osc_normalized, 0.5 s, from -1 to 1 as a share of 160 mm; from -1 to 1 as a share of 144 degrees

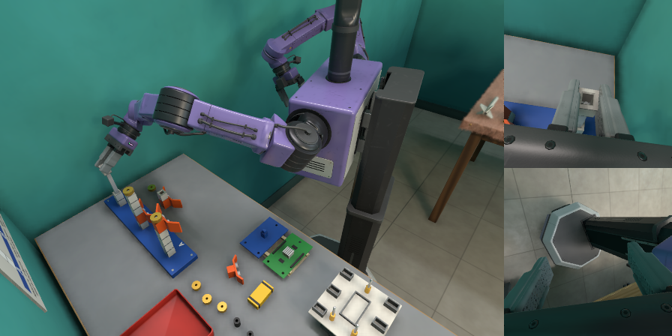R 255 -222 192, -49 -1 -87, -86 16 48, 94. L 643 416 189, 21 81 -54, 97 -25 0, 23. Base. Camera -142 796 758, 40 -65 -64, -87 -49 -6

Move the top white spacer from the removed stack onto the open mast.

[0.000, 0.000, 0.000, 0.000, 0.000, 0.000, -1.00, 0.002, -0.002, -0.413, 0.000, 0.000, 0.000, 0.71, 0.000, 0.000, 0.000]
